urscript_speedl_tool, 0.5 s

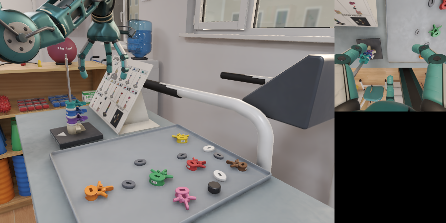R -187 113 716, 0 100 1, 8 1 -100, 114, tips 0 -67 153, 56 32 153, -56 32 153. Base. Camera 1231, 1 31 95, 100 -4 0

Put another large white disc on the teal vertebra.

speedl(in_tool([0.179, 0.103, -0.078, -0.01, 0.00, 0.20]), a=5)
rq_move(118)
set_thumb([0.000, 0.024, -0.001])
set_index([-0.031, -0.019, -0.005])
set_middle([0.028, -0.017, -0.003])
set_base([0.000, 0.000, 0.000])
